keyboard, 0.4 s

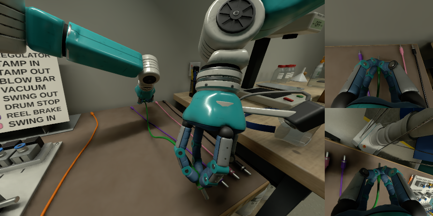R 62 163 106, -14 90 -40, -99 -15 0, 3, tips 0 -3 121, 6 0 123, 0 14 121, -13 0 121. L -92 185 506, -23 69 69, 47 -54 70, 3, tips 0 3 121, 7 0 123, 0 -14 121, -13 0 122. Base. Head 0 25. Camera 249, 0 42 91, 100 0 0

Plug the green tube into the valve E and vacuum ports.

R> d6 r11 w15 i7 j3 x3 L> a2 r22 s7 k10 q6 l11 x3
